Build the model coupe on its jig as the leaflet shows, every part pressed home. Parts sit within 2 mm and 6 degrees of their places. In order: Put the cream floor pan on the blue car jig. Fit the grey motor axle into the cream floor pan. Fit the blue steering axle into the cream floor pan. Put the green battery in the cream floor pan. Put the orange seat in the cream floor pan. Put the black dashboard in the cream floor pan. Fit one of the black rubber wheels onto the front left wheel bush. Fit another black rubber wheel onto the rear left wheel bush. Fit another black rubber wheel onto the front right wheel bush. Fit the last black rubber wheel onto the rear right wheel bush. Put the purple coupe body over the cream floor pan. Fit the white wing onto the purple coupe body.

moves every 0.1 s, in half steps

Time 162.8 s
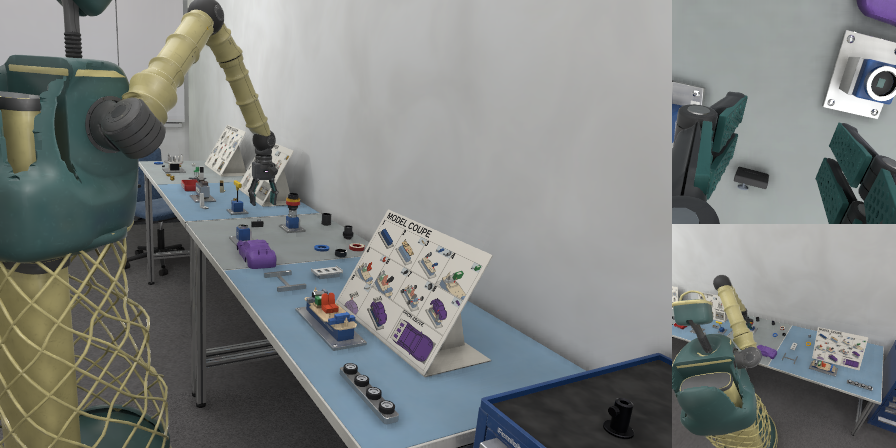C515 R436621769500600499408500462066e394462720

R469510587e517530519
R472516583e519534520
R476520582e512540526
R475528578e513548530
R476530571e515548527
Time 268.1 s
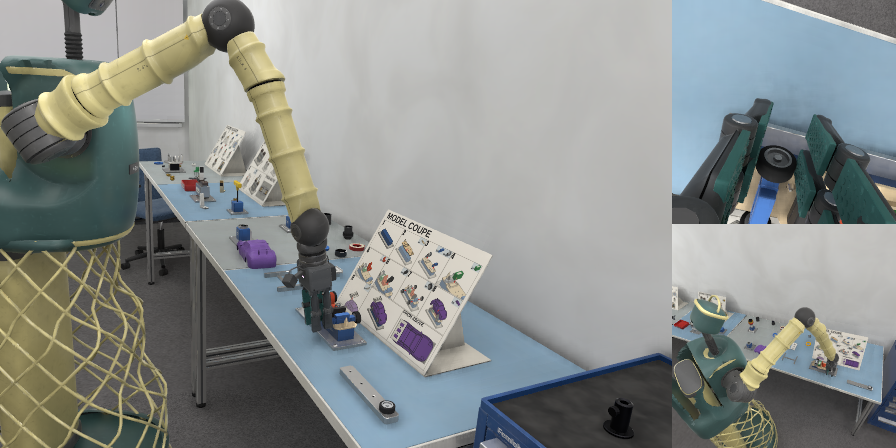C515 R500641552513599506456500590029e441478574

hold
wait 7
R498500499
R496500499
hold
hold
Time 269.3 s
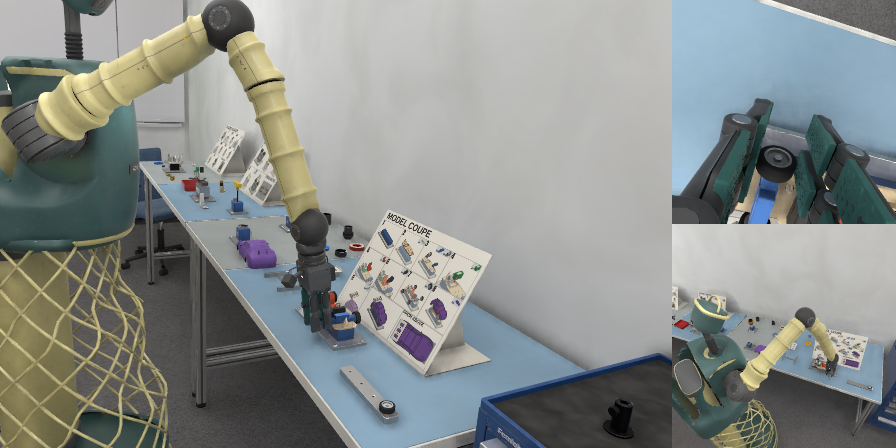C515 R499641552513599506456500590029e441477573

hold
hold
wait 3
R498500500
R496500499
R493500497
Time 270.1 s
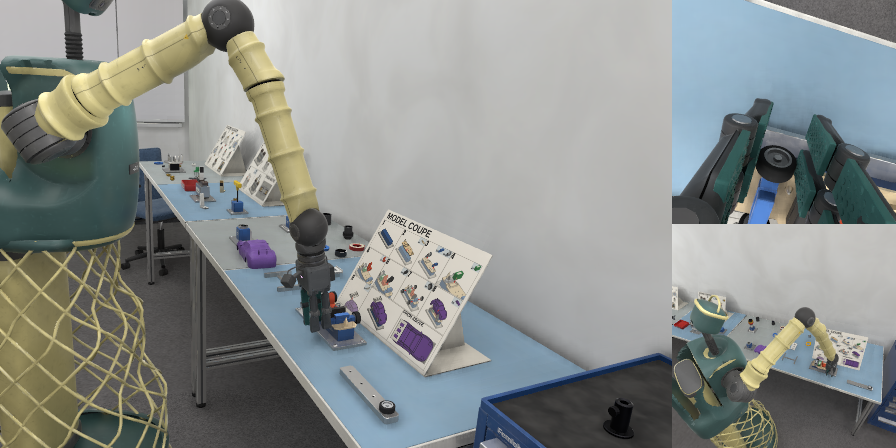C515 R499641552513599506457500590029e441477573

R491500496
hold
hold
hold
R503500503
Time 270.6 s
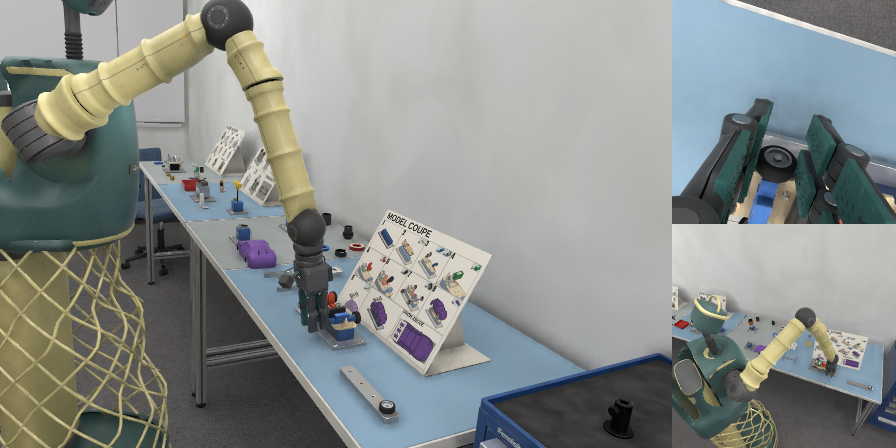C515 R498641551512599506456500590029e441477572

R507500503
R507500504
R508500506
R507502504
hold
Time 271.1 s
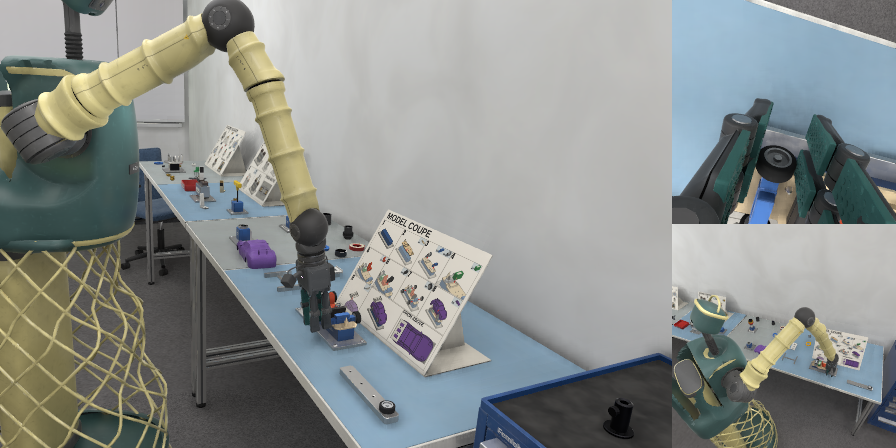C515 R499641552512599506457500590029e441478574

R505500503
R507500503
R507500504
R508502506
R510502506
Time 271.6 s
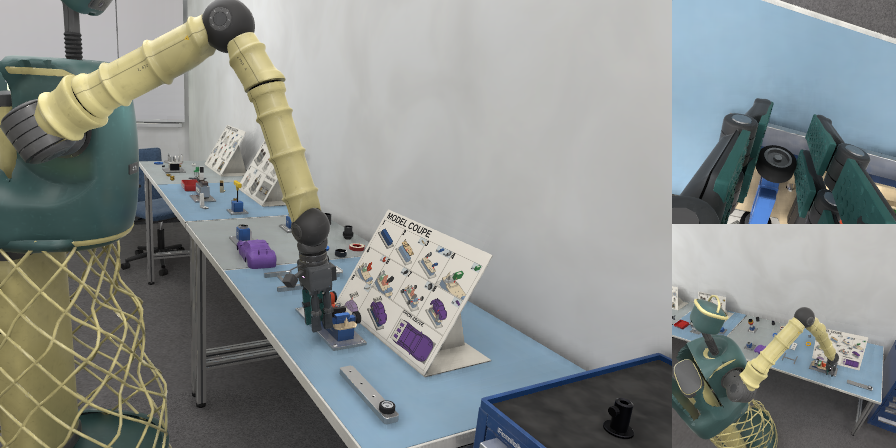C515 R500641552512599506456500590029e441478575

R514502507
R514502509
R517502510
hold
hold
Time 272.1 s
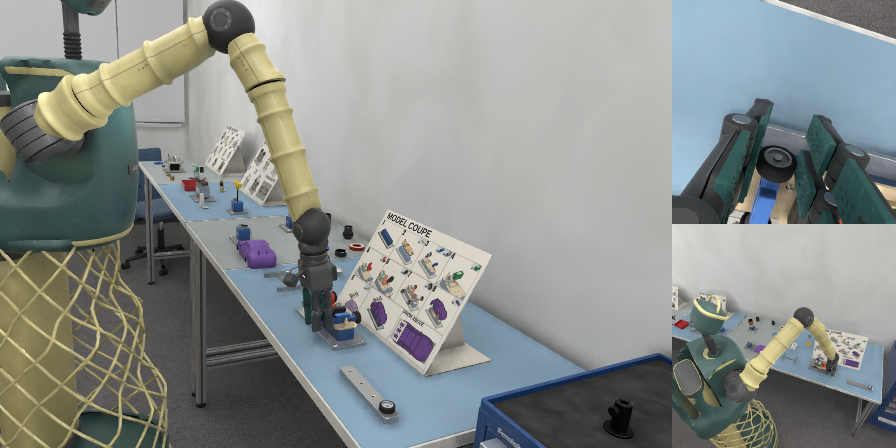C515 R500641552511599506456500590030e442479576

hold
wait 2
R512502507
R508502506
R505502505
R501502504
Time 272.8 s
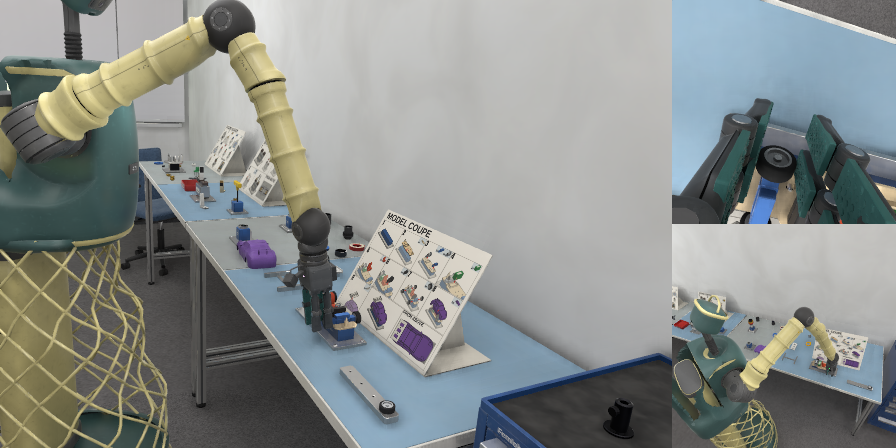C515 R500641552512599506456500590029e442478576

R500502502
R498500500
R498500500
hold
hold
hold
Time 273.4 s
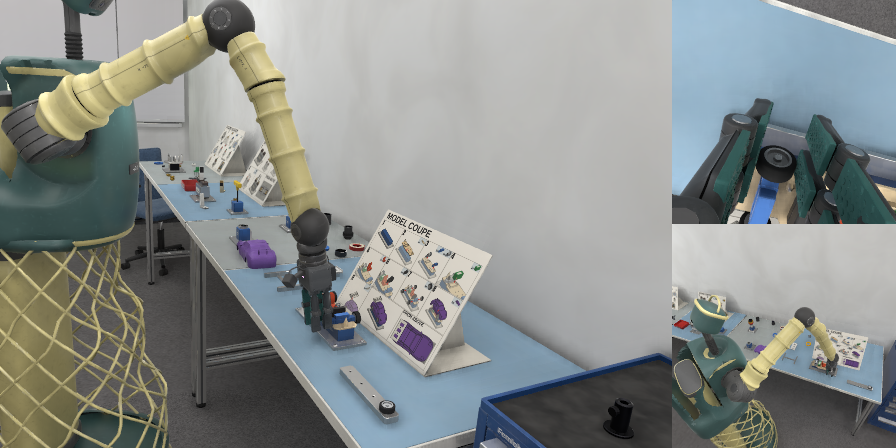C515 R500641552512599506456500590029e441478574

hold
R498500499
hold
hold
R498500500
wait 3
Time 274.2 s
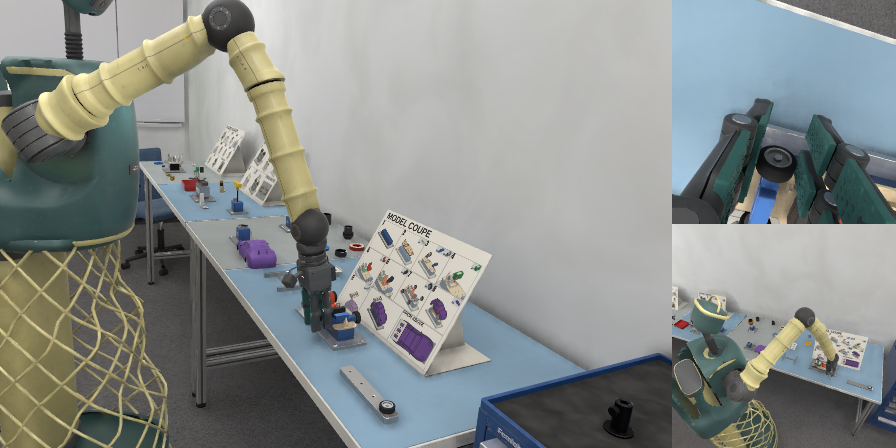C515 R500641552513599506456500590029e441478574

R498502500500500500515
R500502502500500500508
hold
hold
hold
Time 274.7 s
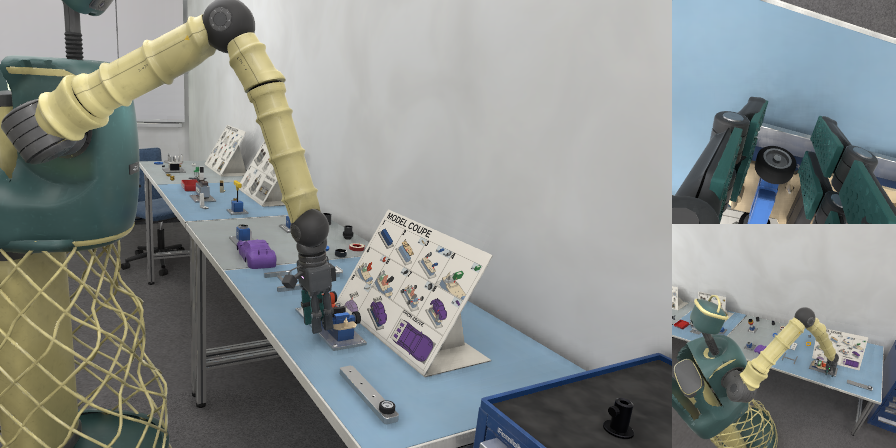C515 R500641552513599506457500590038e441478574

hold
R498494500
R498488499
R498486499
hold
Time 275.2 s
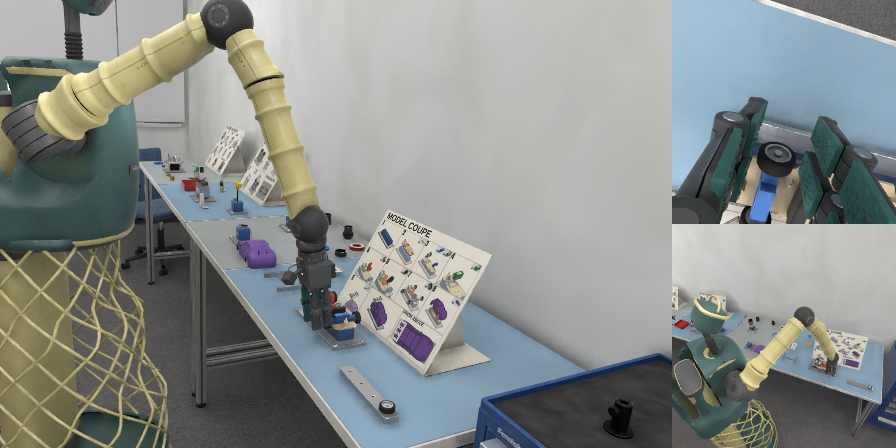C515 R499639552513599506456500590038e440476574

hold
hold
hold
R498478500
R498458499
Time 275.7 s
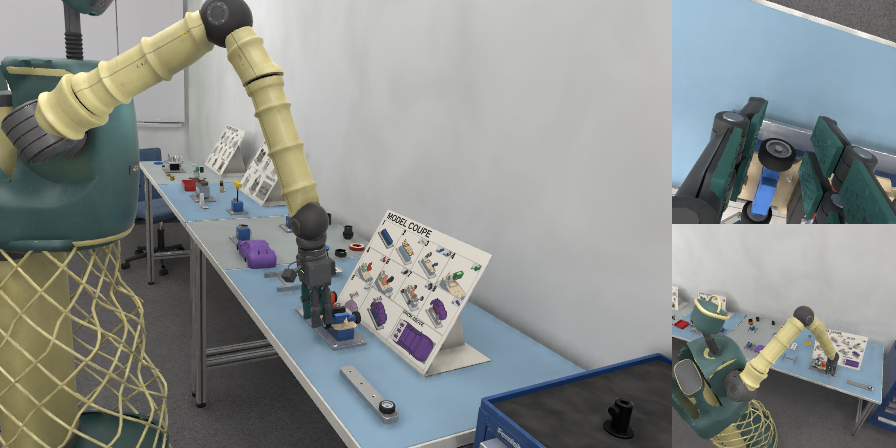C515 R499638552513599506456500590038e440475575

R497448495502504501500
R500450490506512501500e480468492
R506466482513520501500
R509488475517528502500
R512498473519532502500
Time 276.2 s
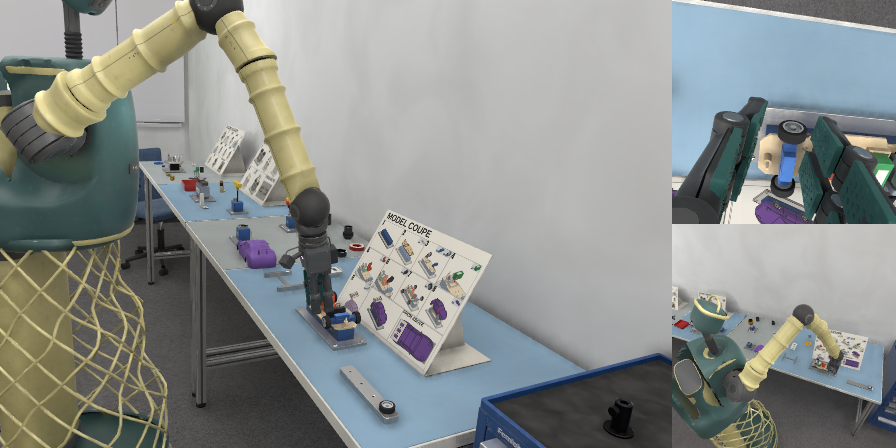C515 R500627547513598514473490596038e436469571

R513498474519530502500
R513496476519530502500
R511496477521532501500
R511496475521532501500
R512496473519530502500
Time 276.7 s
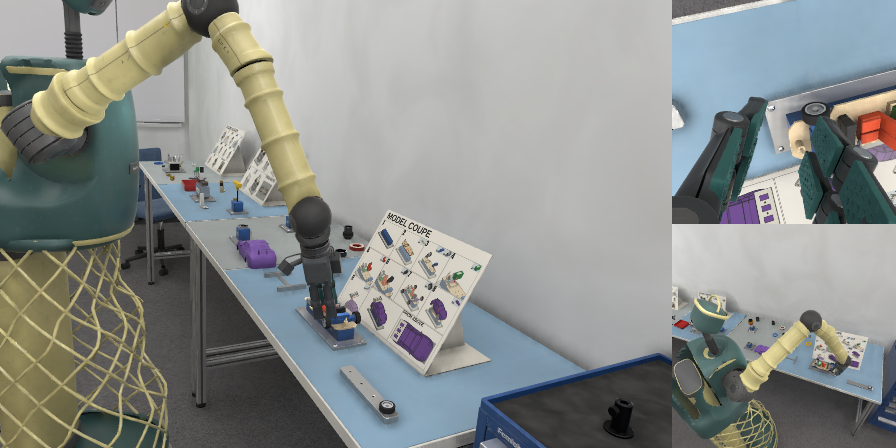C515 R504626540518594528503471596038e435471557

R512496473518530500500e491508443
R513496476518532500500
R513496474519532502500
R513498474519532502500
R513498476518530500500
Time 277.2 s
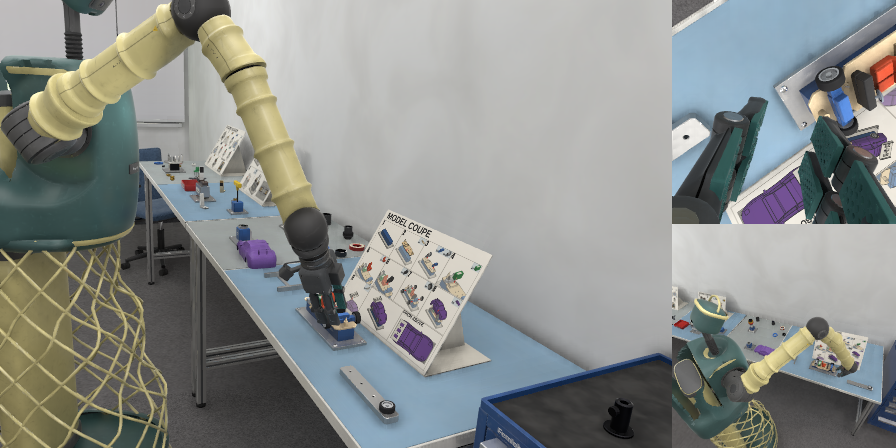C515 R507626533527589538531455584038e433474544

R511496475518530500500e485510446
R511496475521532501500
R513496474521532501500
R514496474519532502500
R513498474519530502500
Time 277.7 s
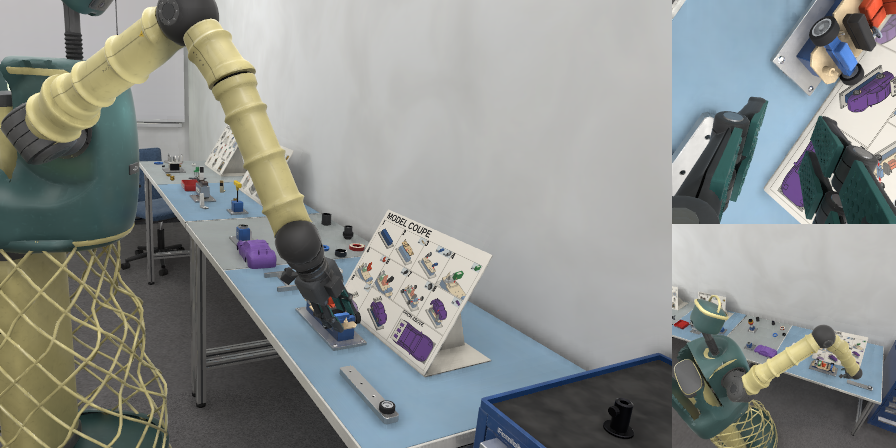C515 R511625526538581544554442561038e430477532

R511498477518530500500
R511498475518532500500
R511496475519532502500e481510455
R513496476519530502500
R512496473519530502500
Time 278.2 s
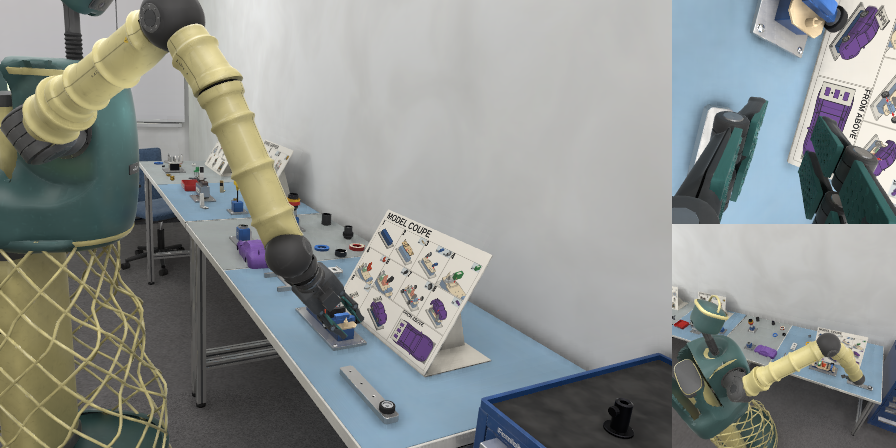C515 R514624519551574545569434531038e426480521

R512500471521530501500
R509504469523526503500
R509506469526524504500
R511506469528522506500
R511506469530522505500
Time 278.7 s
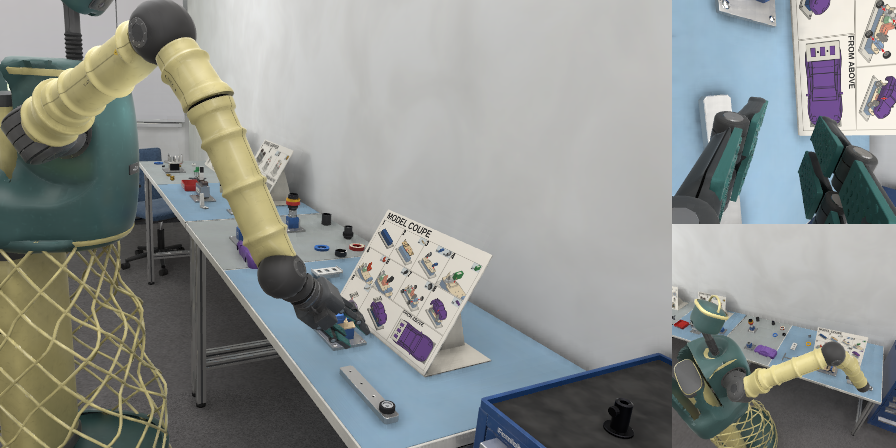C515 R517626510559565549575434496038e424487512

R509508469530522505500
R509508467528522506500
R509508467528520506500e489536462
R509508469528520504500
R509508467528522504500
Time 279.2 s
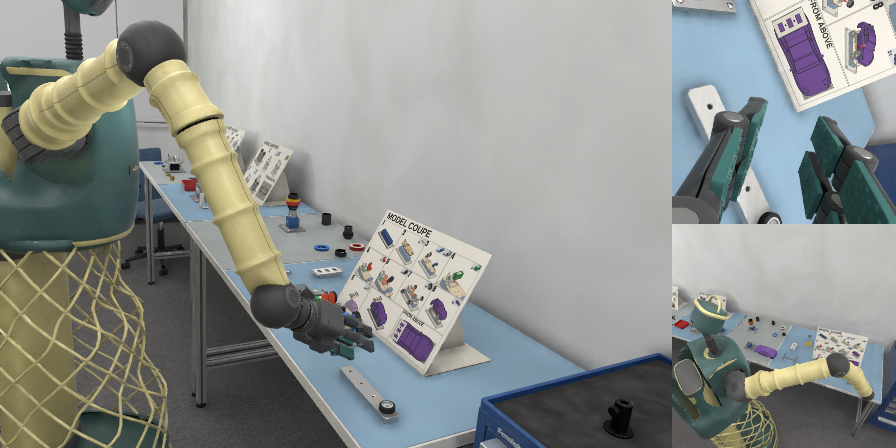C515 R520628500566554553575444464038e422497502

R509508467530522505500
R509506469530522505500
R509508467528522506500
R509508467528522506500
R508508465528522506500
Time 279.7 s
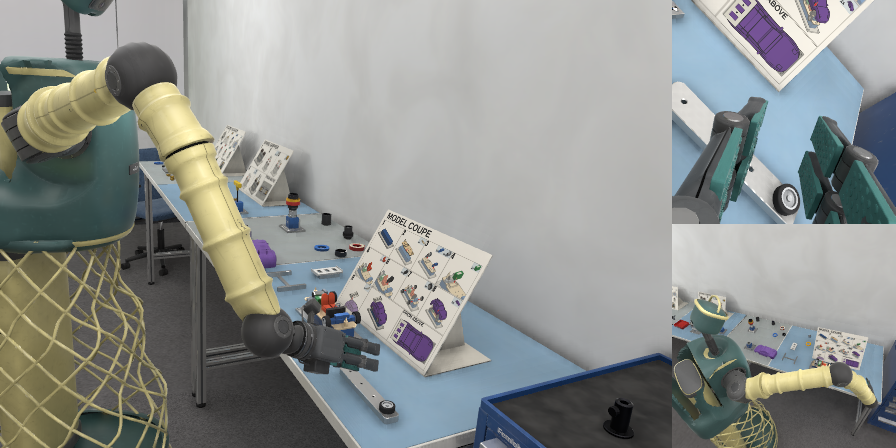C515 R523631491574543552567463435038e420506495

R507508470528522506500
R509508467528522506500
R509508467528522506500
R509506469528522504500e483530473
R508508471528522504500
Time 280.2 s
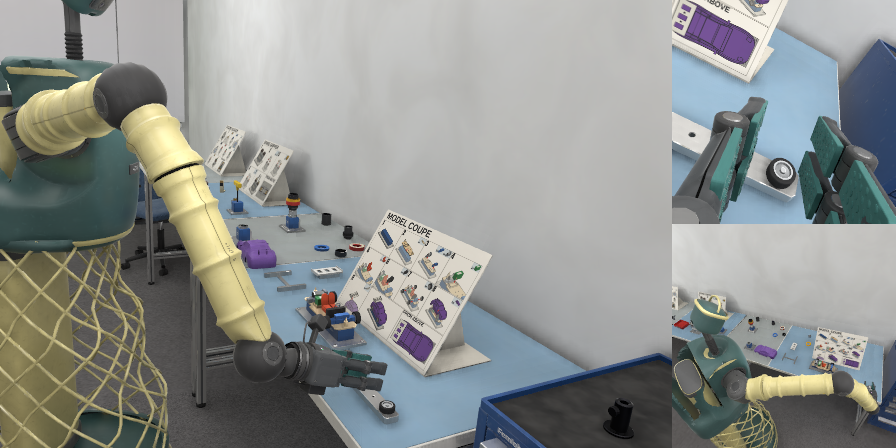C515 R526634481582534546552487416038e417515489

R506506474524518505500
R503502485513510503500
hold
hold
R499498502
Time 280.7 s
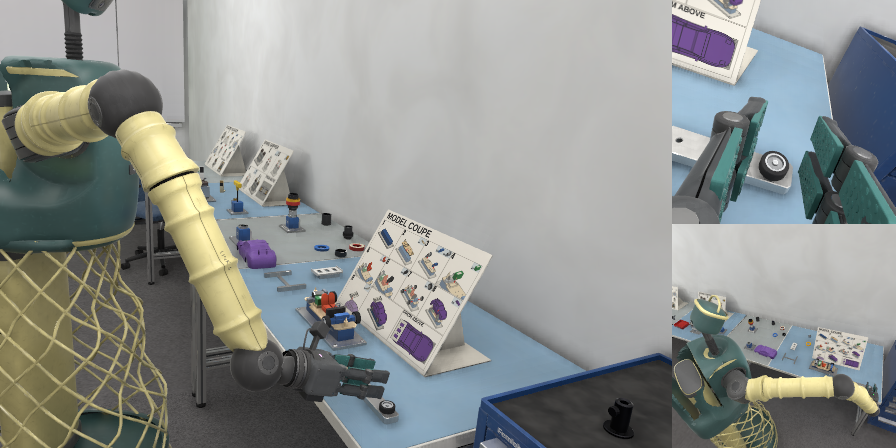C515 R526634479584531544547496412038e416518486

R500500500
R503500495504504501500
R502500491509506502500
R501500494506504501500
R500500498502502500500
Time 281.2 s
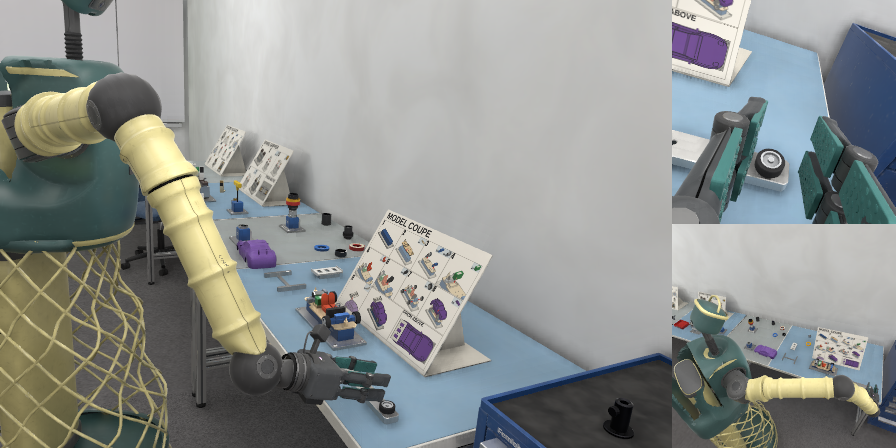C515 R527635477585530542545500410038e416519486

hold
hold
R501504504501500498500
R505512505503500493500
R507520504504500491500
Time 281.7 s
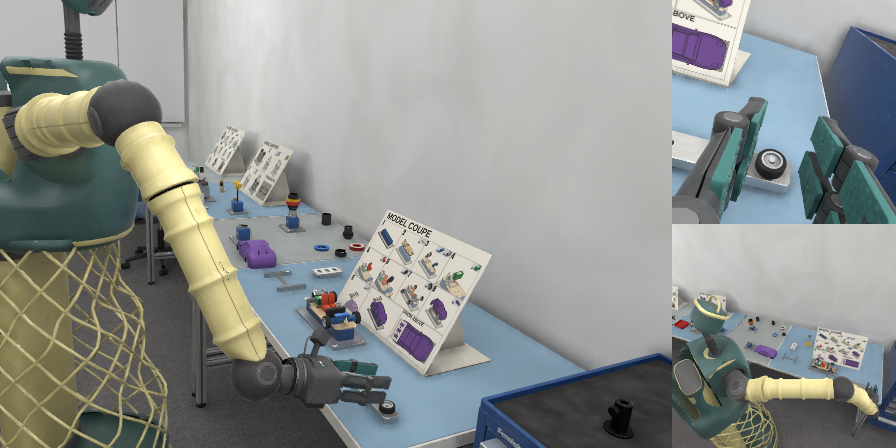C515 R528637477586527543544500410038e416522486

R510522506506500488500
R510524506506500488500
R510524506506502488500
R506518507504502491500
R503510505503500493500
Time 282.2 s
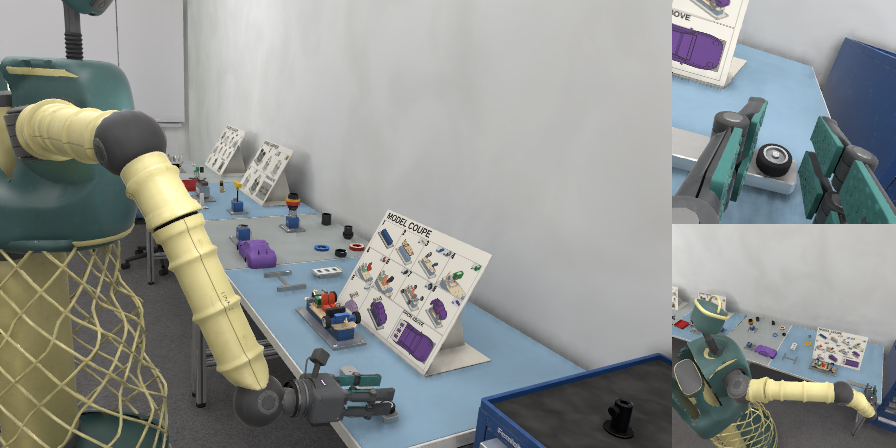C515 R530643479589517543544500410038e418534485

hold
R499500502
hold
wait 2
R502500501
R505502503
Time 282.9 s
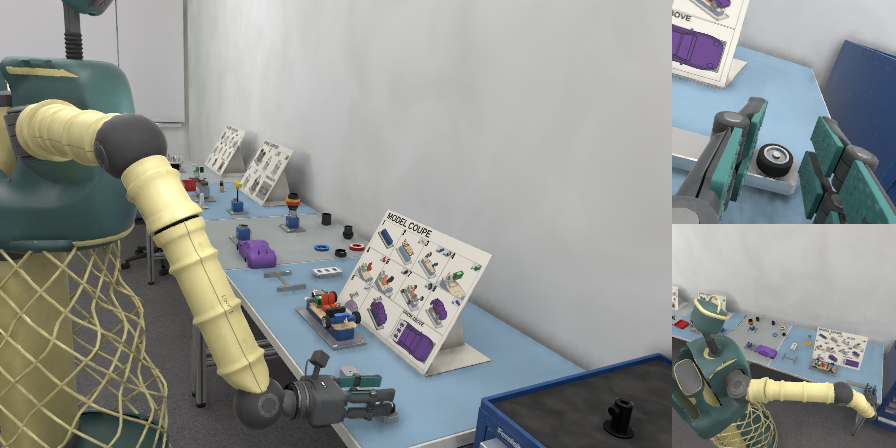C515 R530643479589516543544500410038e418535485

R508504506
R508506506502500500500
R507504504
R509504504500500500500
R507502504
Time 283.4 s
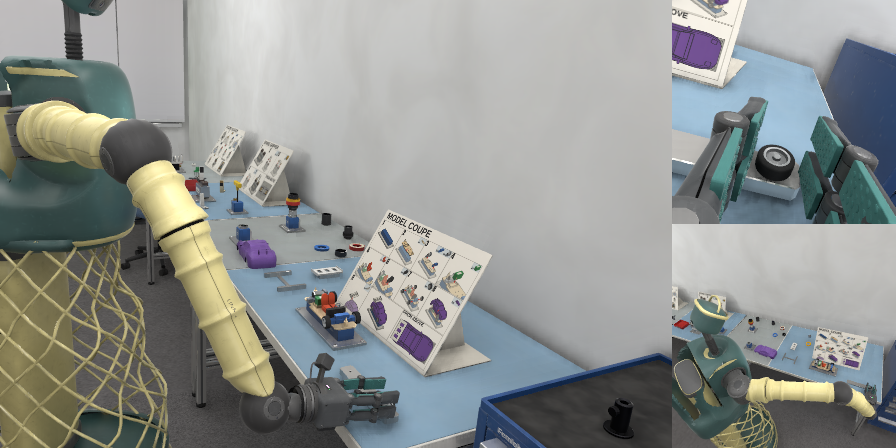C515 R533645480589515544544500410038e420538487

R505502505
hold
hold
hold
R500498502
R500498502500500500482
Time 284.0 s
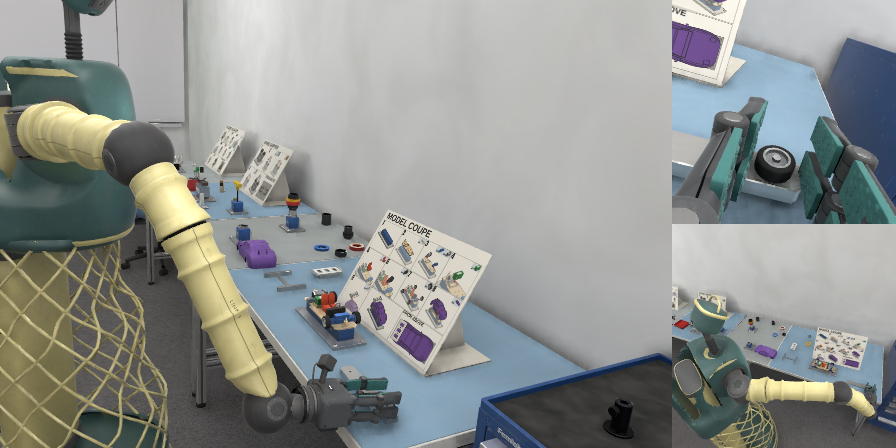C515 R533645480589515544544500410038e420539487

hold
hold
hold
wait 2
R499494502
R499488502
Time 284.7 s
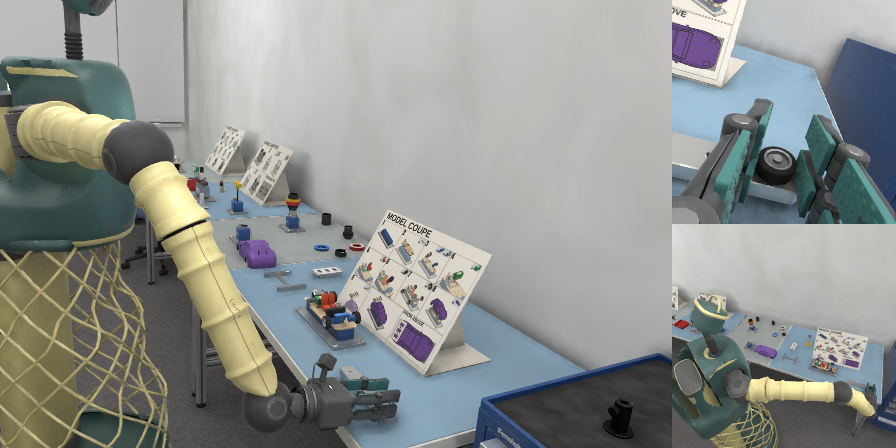C515 R533645480589515544544500410029e420538487

R499480502
R499474502
R500464502
R501456504498498500500e486464491
R494454512494496499500
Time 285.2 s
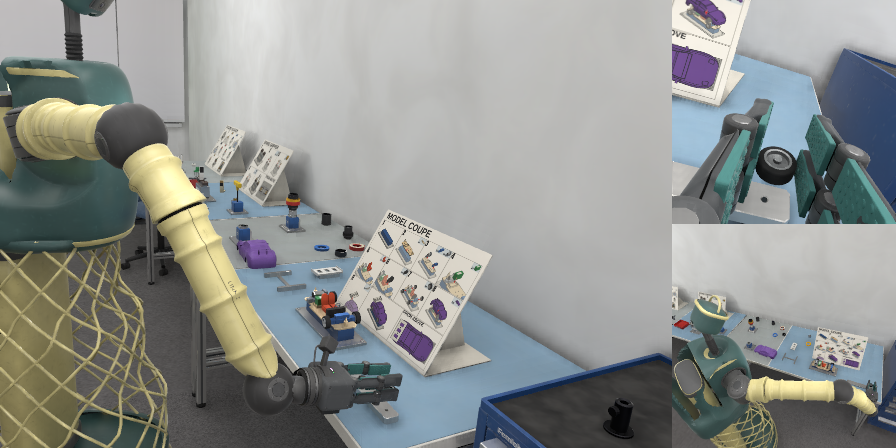C515 R534637481589516544544500410029e418531486

R488456519487492499500
R485466530479486497500
R481482539472482496500
R479492540470482497500
R479492540470480497500
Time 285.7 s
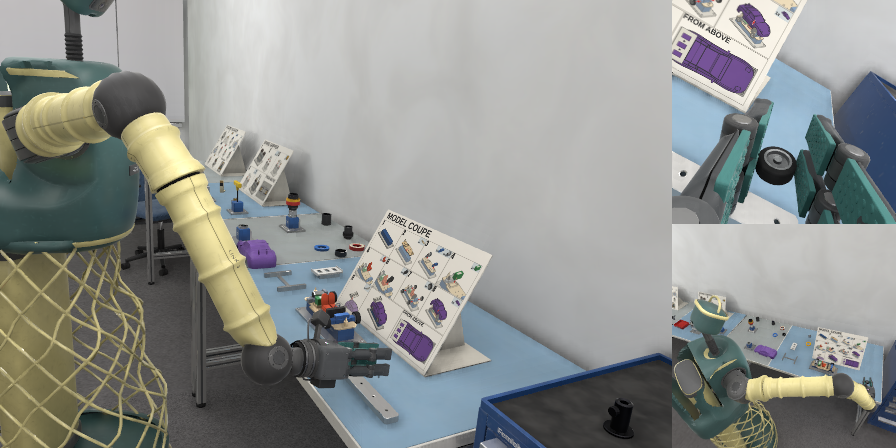C515 R528630490582524551556478420029e417518488

R481492539470480497500
R481492541469480497500
R481490541469480497500e505456519
R481488541470482497500
R479488540470482497500
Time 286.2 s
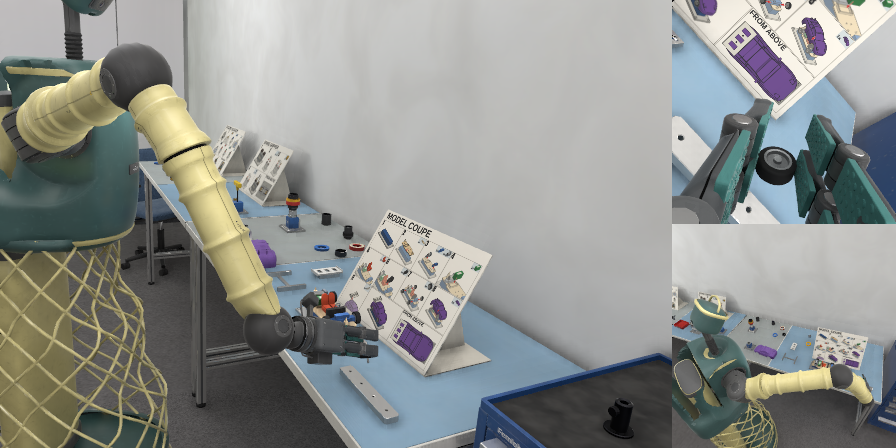C515 R523628499575536556566457439029e419507493

R479490542470480497500
R481490541470482497500
R481490543470482497500
R477490540469480497500
R479490540470480497500
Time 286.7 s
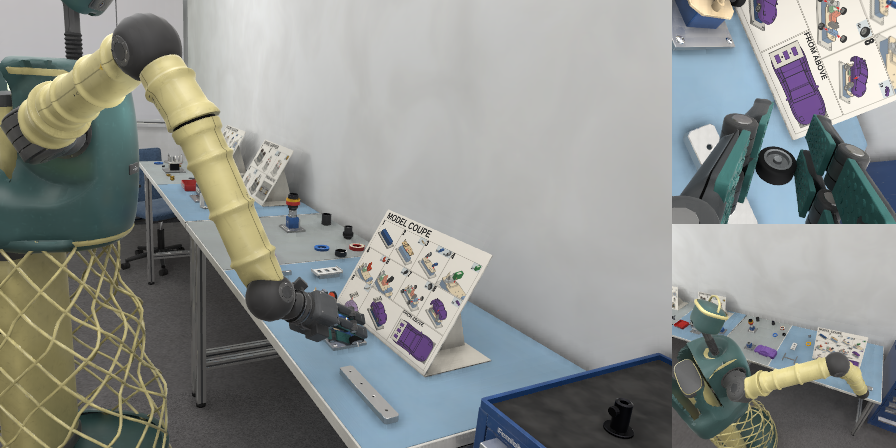C515 R517625512565551556573439470029e421494502

R479490540470482497500
R479490540470482497500
R481490541470482497500e502456534
R481492539469482497500
R480492538469482497500
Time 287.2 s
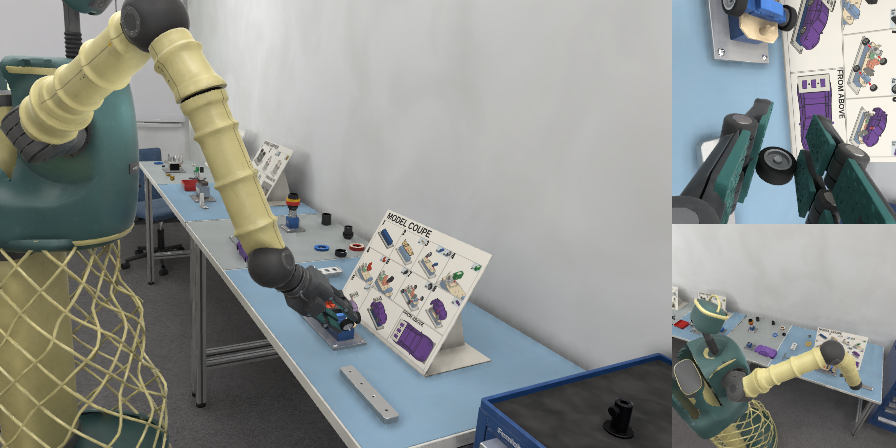C515 R512623521559563550574432498029e421482511

R478494538470480497500
R479494540472480496500
R478496538475478498500
R480500538477474499500
R482504539481470498500e511486538
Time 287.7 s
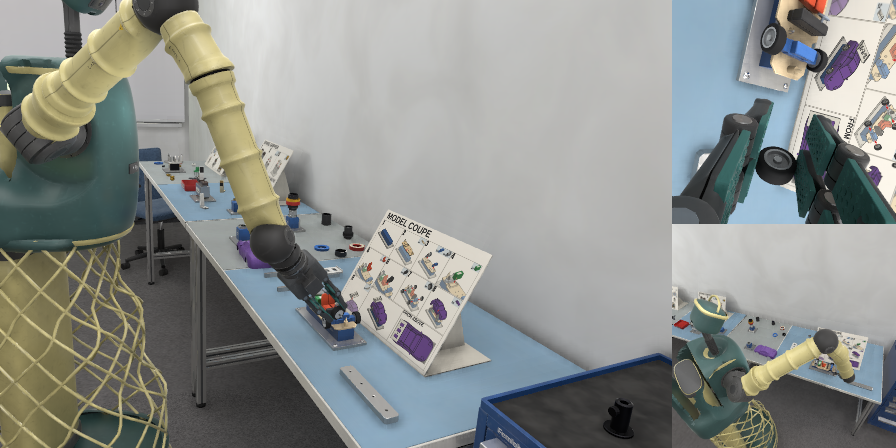C515 R505622533550574545567434534029e423473523

R483504541483470498500
R482502539481470498500
R480502538481470498500
R479502540482470500500
R481502539482470500500
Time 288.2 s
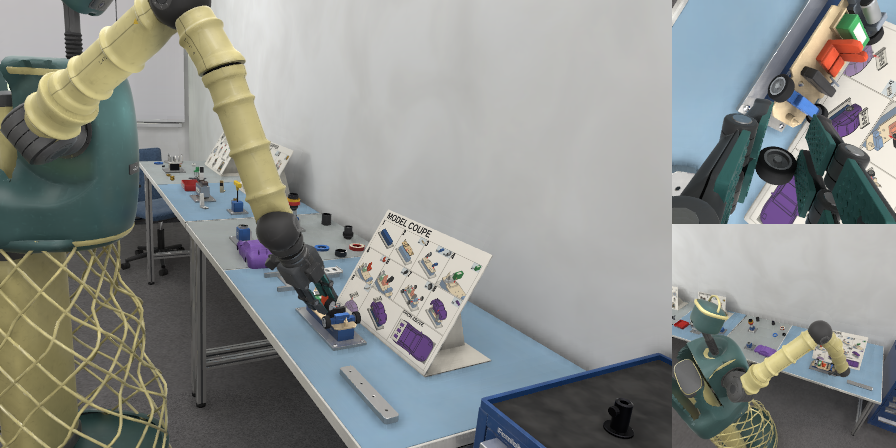C515 R500623543538581544552442562029e426470534

R482502537481470498500e510486541
R480504538483470498500
R478504536483470498500
R480506536481470498500
R482504539481470498500
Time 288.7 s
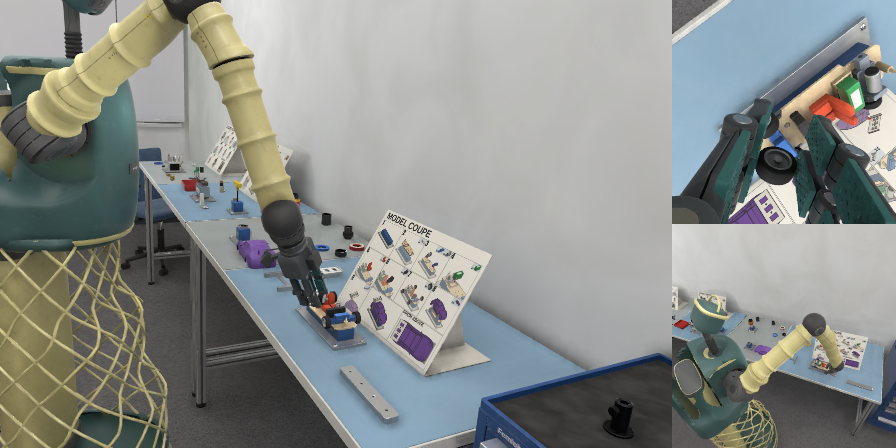C515 R495625553528588538530454584029e428466546

R481504539482470500500
R482502535482470500500
R482502535481470498500
R482504537481470498500
R482504537481470498500
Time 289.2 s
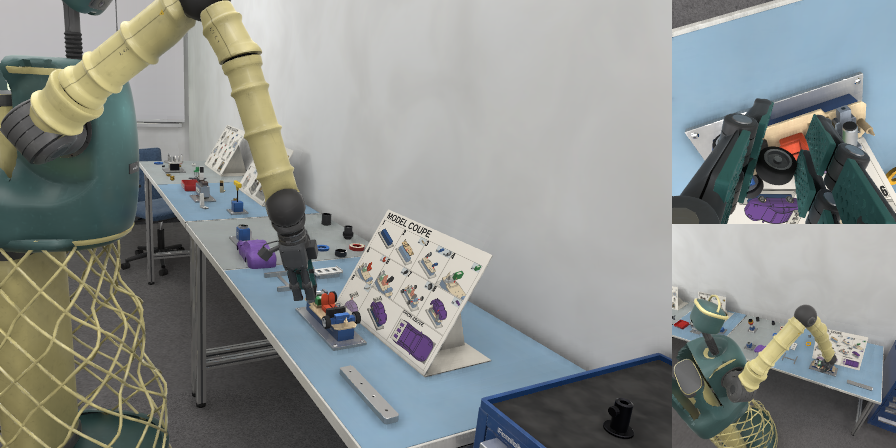C515 R490626563520594529503470595029e430463562

R483502533483472498500
R489500521490484500500
hold
hold
hold
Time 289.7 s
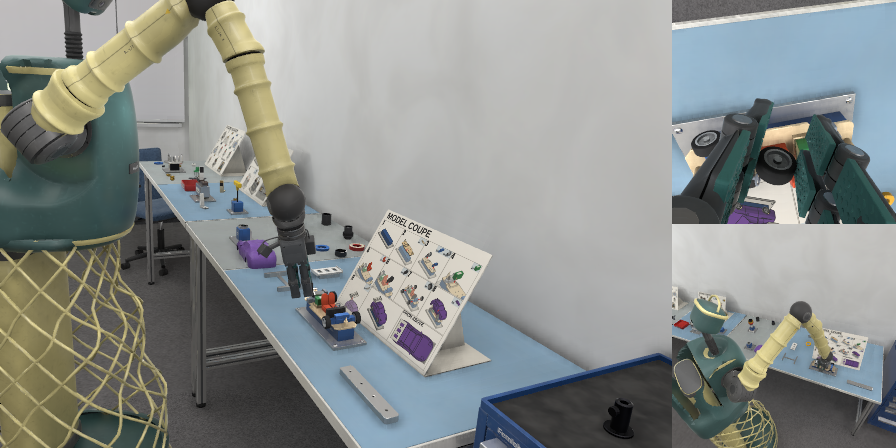C515 R488626567517595525493476597029e430462571

R492502516493486497500
R483502533485474497500
R482502539481470498500e496494561
R484504539481470498500
R482506537481470498500
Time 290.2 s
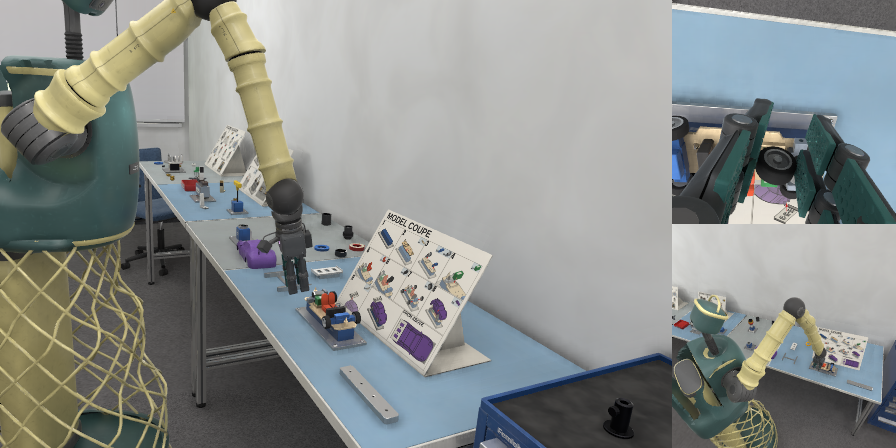C515 R484627575514598514469491595029e430461582

R483506533481472498500
R487516526485478499500
R492530520492486500500
R498536511
R502530501500498500500
